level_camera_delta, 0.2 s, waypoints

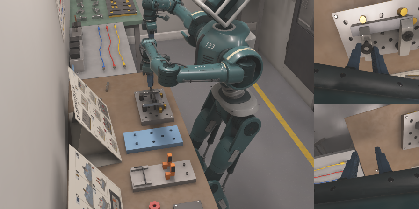R -60 881 1809, 0 100 0, 17 0 -99, 35. L -64 986 1568, 0 100 -1, -22 -1 -98, 23. Base. Camera 1108, -2 58 81, 100 3 0

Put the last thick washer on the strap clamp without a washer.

R500500499500500500500 L500513502501500500490
